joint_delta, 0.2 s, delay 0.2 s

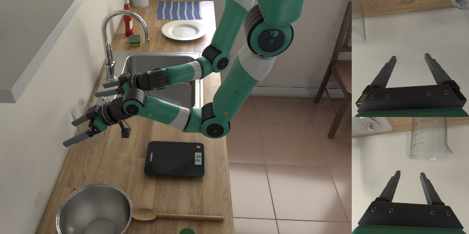R joints -33 12 83 -56 -52 68, 502 -65 1116, 91 -19 -37, 24 97 7, 55. L joints 0 13 100 0 -55 0, 535 200 1147, 84 0 -54, 0 100 0, 80. Torso joints 590. Camera 177 913 1857, 4 -75 -66, -100 -5 0

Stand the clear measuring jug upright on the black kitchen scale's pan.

R533565392572502480500
